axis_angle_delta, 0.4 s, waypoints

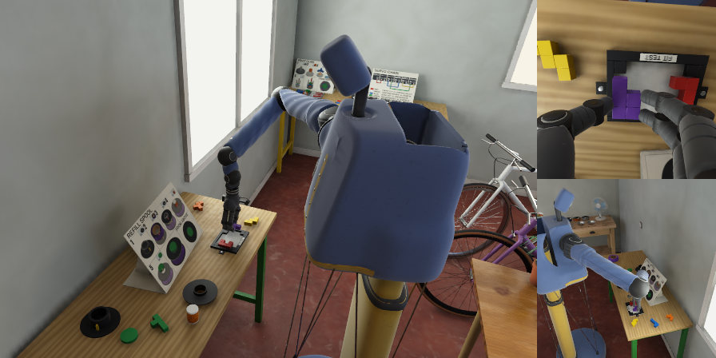R 490 -411 61, 0 2 -100, 27 96 2, 35, tips 0 -29 176, 15 28 178, -15 29 178. Base. Camera 271 1143 1230, 3 -86 -50, -100 -6 5

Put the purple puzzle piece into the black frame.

position: 0.0 0.0 -0.4; rotation: -0.22 -0.30 0.93 0.1; gripper: 2.1; thumb: 0.0 1.4 -0.4; index: 0.0 -1.1 -0.3; middle: 0.0 -1.0 -0.3
base: 0.0 0.0 0.0
